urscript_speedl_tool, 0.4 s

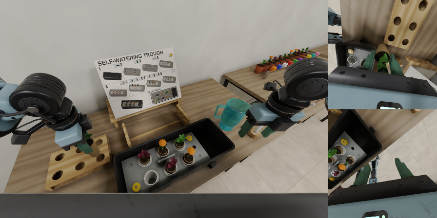R 303 344 221, 0 100 0, 100 0 0, 69. L -255 364 192, -1 100 0, -48 0 88, 39. Base. Head 0 46. Camera 1416, 0 72 70, 100 0 0

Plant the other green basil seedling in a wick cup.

speedl(in_tool([0.000, 0.000, 0.000, 0.00, 0.00, 0.00]), a=5) # right
rq_move(95) # right
speedl(in_tool([-0.176, -0.131, 0.005, 0.01, 0.00, 0.04]), a=5) # left
rq_move(177) # left
set_base([0.000, 0.000, 0.000])
set_head([0.00, 0.00])
